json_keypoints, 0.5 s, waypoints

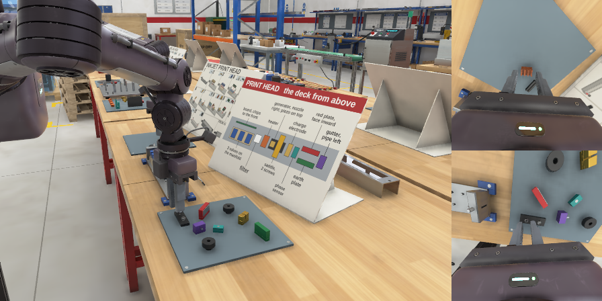R 397 -282 941, 0 0 -100, 26 -96 0, 16. L 493 281 945, 0 0 -100, 85 53 0, 38. Base. Camera 230 -995 1329, 35 87 -34, 93 -37 0
{"right": {"points": [396.3, -281.7, 1060.8, 391.9, -264.3, 940.8, 401.3, -298.8, 940.8]}, "left": {"points": [492.7, 281.3, 1065.2, 517.3, 296.6, 945.2, 468.0, 265.7, 945.3]}, "base": [0.0, 0.0, 0.000]}

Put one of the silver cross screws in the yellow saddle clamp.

{"right": {"points": [395.0, -281.7, 1048.0, 390.5, -264.3, 928.0, 399.9, -298.8, 928.0]}, "base": [-0.1, 0.0, 0.000]}
